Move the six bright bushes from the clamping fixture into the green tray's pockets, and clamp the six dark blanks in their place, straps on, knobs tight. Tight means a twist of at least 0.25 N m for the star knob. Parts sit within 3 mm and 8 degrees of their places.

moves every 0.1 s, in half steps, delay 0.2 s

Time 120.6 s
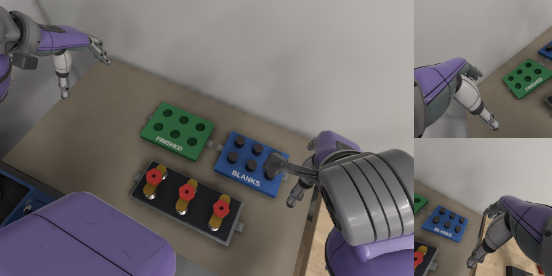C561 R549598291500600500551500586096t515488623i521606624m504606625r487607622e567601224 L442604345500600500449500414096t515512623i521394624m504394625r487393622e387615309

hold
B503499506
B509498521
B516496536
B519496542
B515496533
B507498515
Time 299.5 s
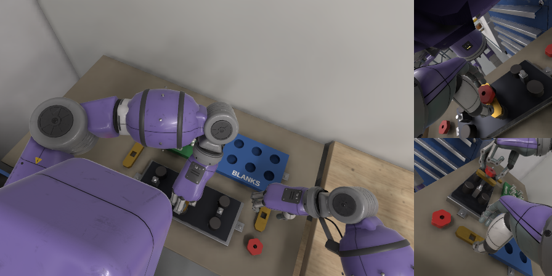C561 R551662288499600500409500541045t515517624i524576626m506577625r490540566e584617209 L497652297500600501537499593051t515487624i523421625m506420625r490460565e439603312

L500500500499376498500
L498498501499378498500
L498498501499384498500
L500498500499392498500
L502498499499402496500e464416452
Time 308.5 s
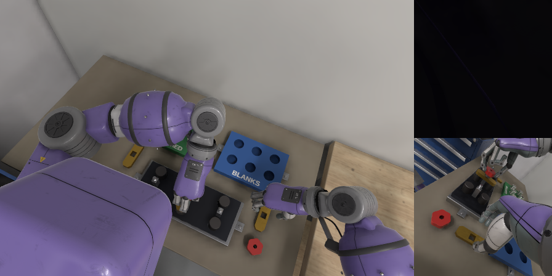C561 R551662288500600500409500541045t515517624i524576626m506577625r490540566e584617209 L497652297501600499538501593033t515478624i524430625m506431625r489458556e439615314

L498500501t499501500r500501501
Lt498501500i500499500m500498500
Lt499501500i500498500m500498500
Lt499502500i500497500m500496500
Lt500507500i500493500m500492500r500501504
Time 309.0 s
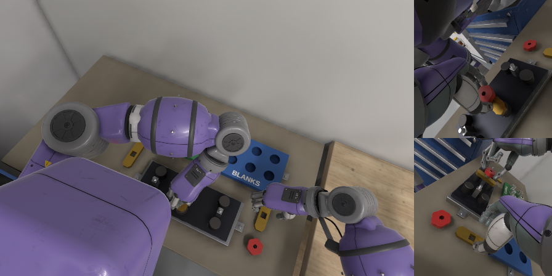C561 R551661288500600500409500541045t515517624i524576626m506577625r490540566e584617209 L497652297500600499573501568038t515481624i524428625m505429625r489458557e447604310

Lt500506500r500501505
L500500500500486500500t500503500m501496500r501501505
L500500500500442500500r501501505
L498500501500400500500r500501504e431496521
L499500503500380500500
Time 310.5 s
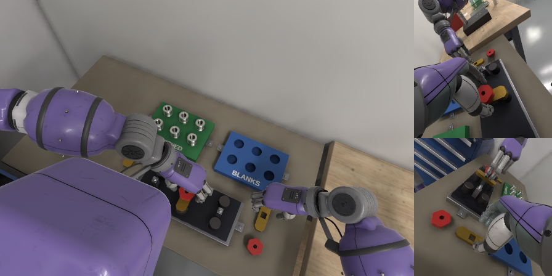C561 R551661288499600500409500541045t515517624i524576626m506577625r490540566e584617209 L497652297500600500402500520051t515486624i524421625m507421625r490460566e403588307

L499500498500440500500e507486491
L500500500500432500500e515496500
L501500502502424499500e526508511
L503500501502418499500e540518521
L503500501500402500500e568532531
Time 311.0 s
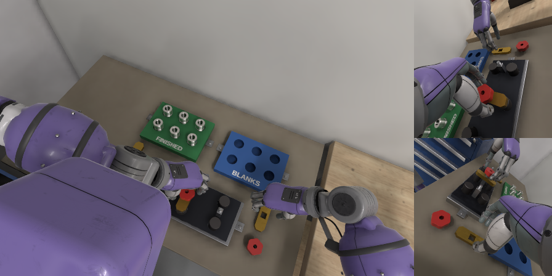C561 R551661288500600500409500541045t515517624i524576626m506577625r490540566e584617209 L497652297499600499408499460051t515486624i524421625m507421625r490460566e405577301

L501500502500388500500e598548534
L500500500500382500500e615538519
L501502497501382502500t500498500i500502500m500501500
L501500497501418502500t500492500i500507500m500507500
L499500498501462502500t500488500i500512500m500512500
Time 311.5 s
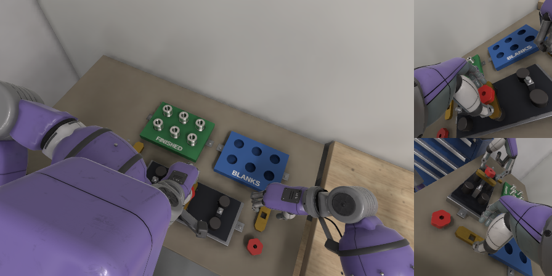C561 R551661288500600500409500541045t515517624i524576626m506577625r490540566e584617209 L497652297501600499481500402051t515486624i524421625m507421625r490460566e424585307

L497502499499528503500t500488500i500512500m500512500
L497502499499586503500t500498500i500501500m500500499
L497504499500616500500t501487496i499504498m500504497r500500498e389558540
L497504499500622500500t502475493i498509497m499509496r500500497
L498502501500616500500t501472491i498513496m499513496
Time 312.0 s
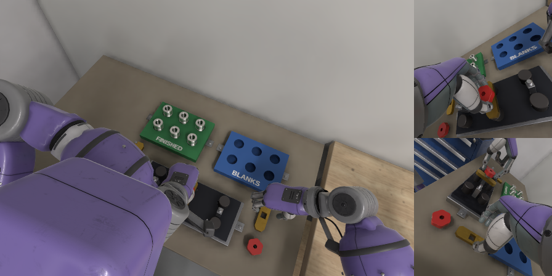C561 R551661288499600500409500541045t515517624i524576626m506577625r490540566e584617209 L498652297500600500468500405036t516479625i524428626m507428625r490460566e427587308

L498500501499608498500t501472491i499515496m499515496r500500497e406550507
L499502503499600498500i499516496r500500497
L501502502499596498500t500472491
L501500502499596498500r500499497
L501500502497598499500
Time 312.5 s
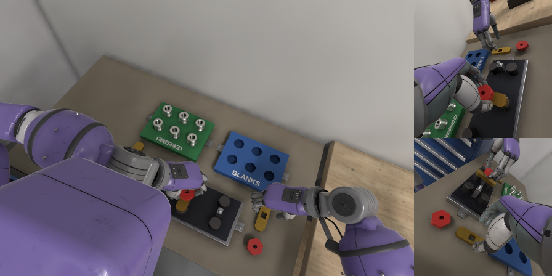C561 R551661288499600500409500541045t515517624i524576626m506577625r490540566e584617209 L497652297499600500403500476033t516477624i524429625m505429625r490460561e402601313

L501500502498602501500
L501502502500606500500i498514497r500499497
L501502502499614498500
L503502501497620499500
L503502501498622501500e611518503
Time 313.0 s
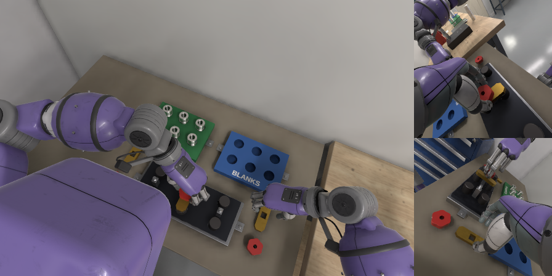C561 R551661288500600500409500541045t515517624i524576626m506577625r490540566e584617209 L497652297500600501422499563033t516477624i524429625m505429625r490458557e406614316

L504502499500622500500
L504502499500626500500e616490484
L504502499501622502500e602452475
Re502502499 L504502499501622502500e589420465
L501500497501602502500t499484496i499508498m501508498r500499500e568424464
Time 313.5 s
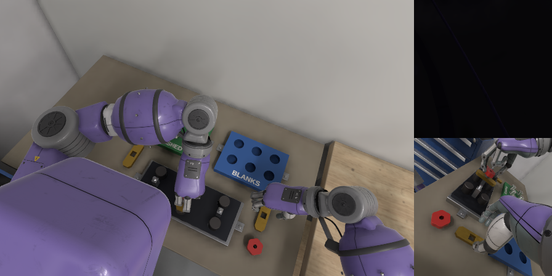C561 R551661288500600500409500541045t515517624i524576626m506577625r490540566e584617209 L497652297501600500523500597032t516477624i524430625m505429625r490458556e433618316

L501500497500558500500t500498500i500501500m500501500r500499500e536452477
L501500497500522500500t500501500i500499500m500499500r500501500
Lt500501500i500498500m499498500r500501500
L502502499500478500500t499501500i500498500m500498500e488494503
L502500499500430500500t499501500i500497500m500497500
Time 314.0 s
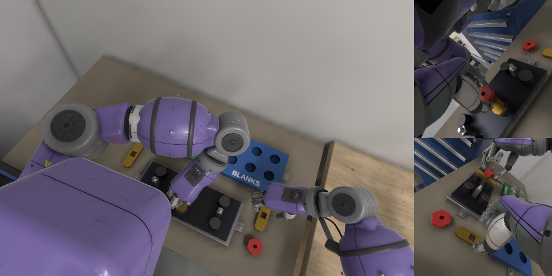C561 R551661288500600500409500541045t515517624i524576626m506577625r490540566e584617209 L497652297500600500573500568036t517480625i524429625m505428625r490458556e446604310

L498500501500394500500t499507500i500493500m500492500r500501503e429494522
L498500501498382501500t499506500i499493500m501494500r500501505
L500498500499378498500r500502506e395486516
L500498500499378498500i500499500r500501506e386478506
L498498501499376498500r500500505
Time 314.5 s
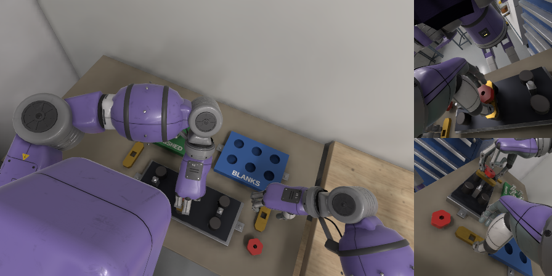C561 R551661288499600500409500541045t515517624i524576626m506577625r490540566e584617209 L497653297499600500506500600050t515486625i524421625m506420625r490459560e434603313

L498500501499380498500
L500498500499384498500e414448472
L501498497499390496500
L501496497499402496500e467402444
L499498498499416498500e493402440
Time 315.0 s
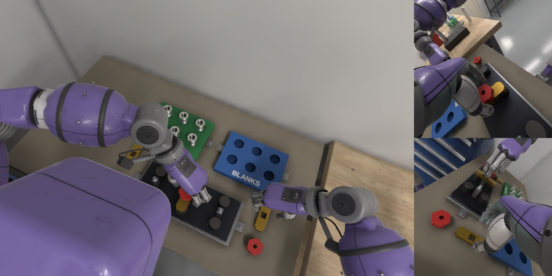C561 R551661288499600500409500541045t515517624i524576626m506577625r490540566e584617209 L497653297499600501413499550051t515487625i524420625m506420625r490460566e407594311

L497498499500430500500e502440461
L499500498500440500500e500480485
L500500500500440500500e505492496
L500500500500432500500e515498500
L502498499502424499500e526508511
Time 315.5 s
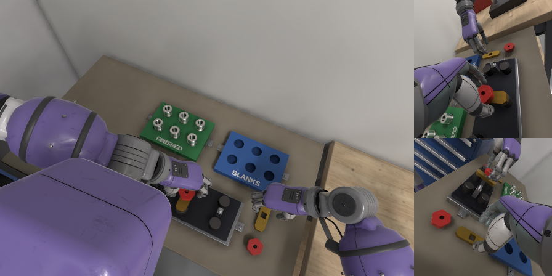C561 R551662288499600500409500541045t515517624i524576626m506577625r490540566e584617209 L497652297499600500401499483051t515487625i524420625m506420625r490460566e404577301

L502500499502414499500e544522523
L503500501502402499500e571534532
L501502502500388500500e599546534
L500502500500382500500e614534517
L499502498501384502500
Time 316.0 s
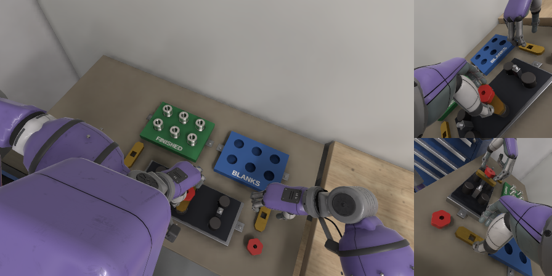C561 R551661288500600500409500541045t515517624i524576626m506577625r490540566e584617209 L497652297500600500443500418051t515487625i524420625m506420625r490460566e413581305

L499500498501424502500
L499500498501468502500
hold
hold
L501500497499502503500t500497500i500502500m500502500
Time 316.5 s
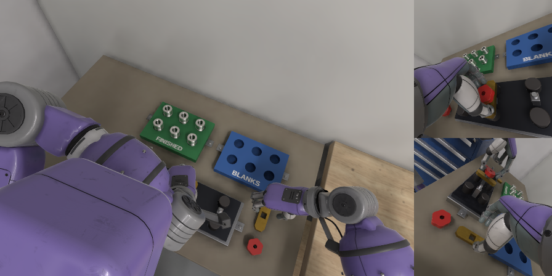C561 R551661288500600500409500541045t515517624i524576626m506577625r490540566e584617209 L497652297501600500507500400051t515487625i524420625m506420625r490460566e434585305

L501500497500512500500t500492500i500508500m500508500
L500500500500548500500t500488500i500512500m500512500
L500502500498586501500t500488500i500513500m500512500e420534532
L498502501498606501500t500489500i500504500m500499500e397558539
L498502501499610498500t500490498i499505499m500505498r500500499
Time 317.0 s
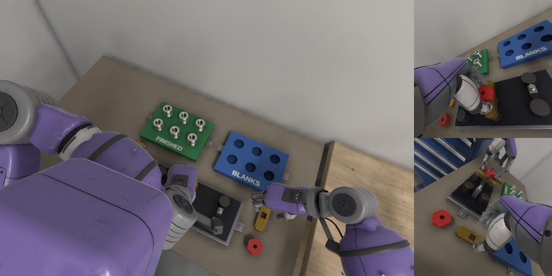C561 R551661288499600500409500541045t515517624i524576626m506577625r490540566e584617209 L498652297500600500483500401036t515479625i524428626m506428626r490460566e431585307

L498502501499610498500t501479494i498510497m500511496r500500497
L498504501500608500500t502471489i497516495m499516494e408548507
L500502500499602498500r500500497
L500500500499598498500t502470490i498518495m500517494r500500497
L501500502497592499500
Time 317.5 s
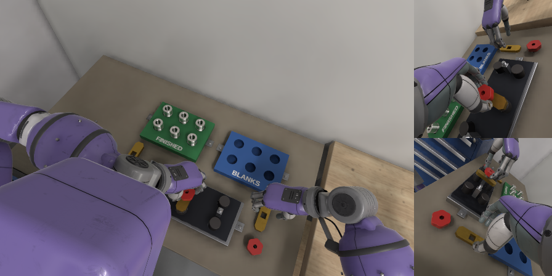C561 R551662288499600500409500541045t515517624i524576626m506577625r490540566e584617209 L497653297499600501408499460033t516477624i524429626m506429625r490460563e406599313

L501500502498596501500t501470490r500499497e510562515
L500500500499592498500
L500500500499580498500t501469490r500499497
L500500500500570500500
L500500500500568500500
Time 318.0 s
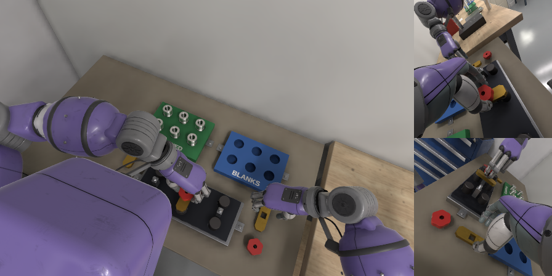C561 R551661288500600500409500541045t515517624i524576626m506577625r490540566e584617209 L497653297500600500409500542032t516477624i525430625m507429625r490459559e403613315

L500500500500568500500r500499498e550512506
L502500499500566500500
L502500499502566499500
L500500500502564499500
L500500500500566500500e563492496
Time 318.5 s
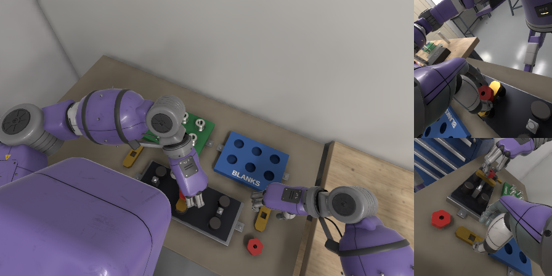C561 R551661288500600500409500541045t515517624i524576626m506577625r490540566e584617209 L497653297500600499451501587032t516478625i524431625m507430625r490457556e416619317

L500500500501566502500
L500500500501558502500
L500500500500542500500e538492493
L498500501500530500500t495468489m500514495r500499500
L498500501500490500500
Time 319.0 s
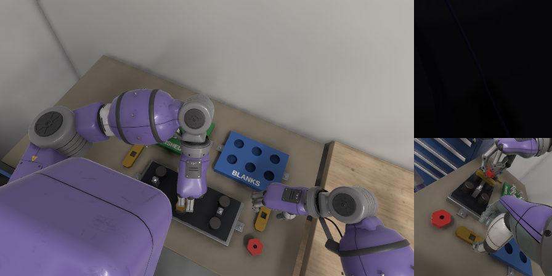C561 R551662288500600500409500541045t515517624i524576626m506577625r490540566e584617209 L497653297500600499505501600032t521478625i524430625m506431625r490457555e431619316

hold
Lt494468489
hold
hold
L499500498500520500500
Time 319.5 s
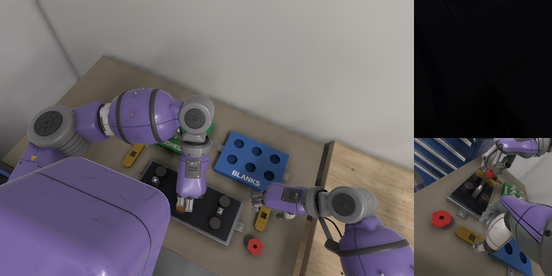C561 R551661288500600500409500541045t515517624i524576626m506577625r490540566e584617209 L497653297500600499502501600032t518478625i524430626m506430625r490457555e431618316

L499498498502536499500
L499498498503528501500t494469489i498516496
hold
L497498499500504500500
Lt491468489
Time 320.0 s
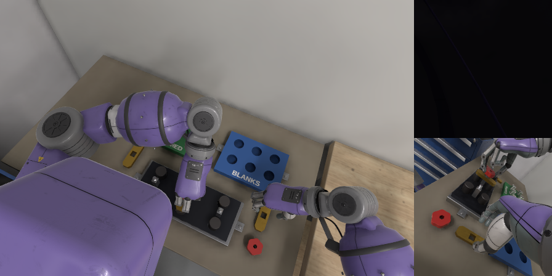C561 R551662288499600500409500541045t515517624i524576626m506577625r490540566e584617209 L497652297500600500518500598032t520478625i524430626m506431625r490457555e435618316

L500500500500500500500
hold
Lt490468488
hold
Lt491472491i499514496m500512496
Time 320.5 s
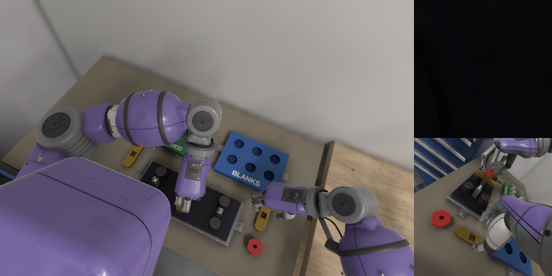C561 R551661288500600500409500541045t515517624i524576626m506577625r490540566e584617209 L497653297500600500517500599032t519478625i524430626m506431625r490457555e435618316

Lt495489498i500506499m500505499
L499498498500502500500t500501500i500499500m501500500
Lt500501500m500499500
L500498500t500501500i500498500m500498500
L500480500t499501500i500498500m500498500
L499458503500500500500t499503500i500496500m500496500
L486452514500490500500t497508499i500491499m500491499r500502505
L470462527500476500500t496500500i500499500m500499500r500501505
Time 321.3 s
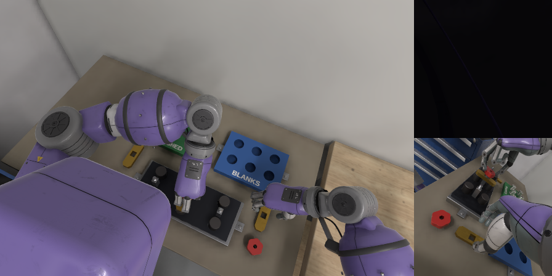C561 R551661288500600500409500541045t515517624i524576626m506577625r490540566e584617209 L497649297500600500518500598039t520481625i524427626m506428626r490457555e435618316

L449482544500460500500t497500500i500499500m500499500r500501505e425488511
L434502556500448500500t498498500r500501505
L424512564500442500500t499499500r500501505
L421516566500442500500r500501504
L419516567500442500500e389510486
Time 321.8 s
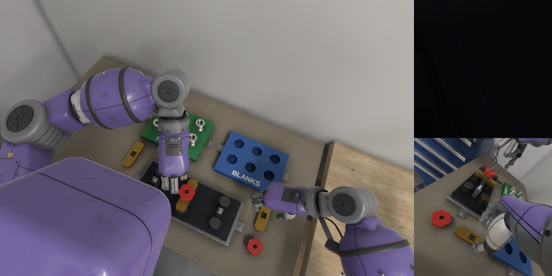C561 R551661288499600500409500541045t515517624i524576626m506577625r490540566e584617209 L485644307500600501485500599045t516484625i524423626m506423626r490459563e420614317

L420514569500442500500i500501500e397506479
L423512567500442500500e411508475
L424516564500440500500e415510471
L436532551500440500500e420514467
L456546535500444500500e434518468
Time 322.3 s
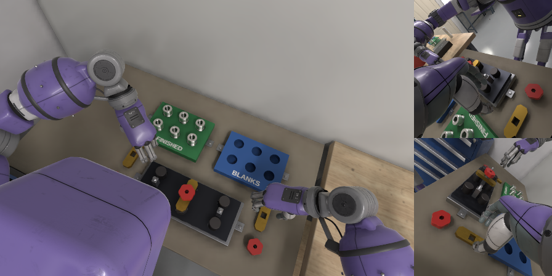C561 R551661288499600500409500541045t515517624i524576626m506577625r490540566e584617209 L464648325500600500435500576044t515483625i524424626m506423626r490459566e392618313

L477554518500454500500e448518471
L491556506500466500500
L497538499502480499500
hold
hold
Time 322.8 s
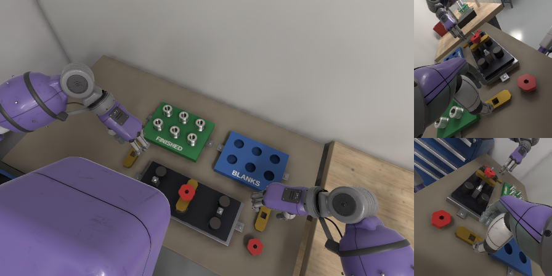C561 R551661288499600500409500541045t515517624i524576626m506577625r490540566e584616209 L456660331500600500410500543044t515483625i524424626m506423626r490459566e376622305

hold
R502518499 L498518501500502500500
R504536499 L496536501
R504546499500498500500 L496546501498502501500
R500544500 L498544501
